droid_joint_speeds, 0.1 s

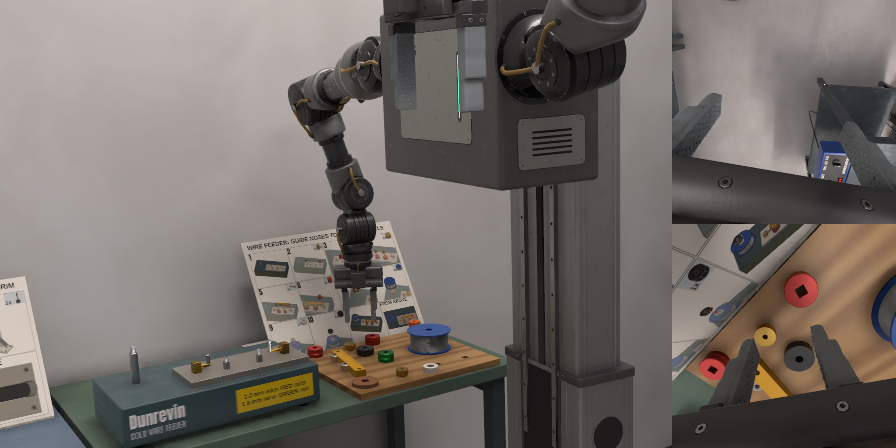R joints 3 85 -111 95 18 -10 24, -10 -612 851, 0 0 -100, -90 43 0, 49. L joints -13 136 17 108 -72 42 127, 411 482 1386, 0 0 -100, 0 100 0, 110. Torso joints 935. Base. Camera 849 1226 1417, -40 -90 -17, -91 41 -5

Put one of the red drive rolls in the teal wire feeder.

[-0.26, -0.28, -0.13, -0.48, 0.38, 0.14, -0.26, 0.55, -0.01, 0.00, 0.00, -0.01, 0.00, 0.00, -0.01, 0.00, 0.000, 0.000, 0.000, 0.00]
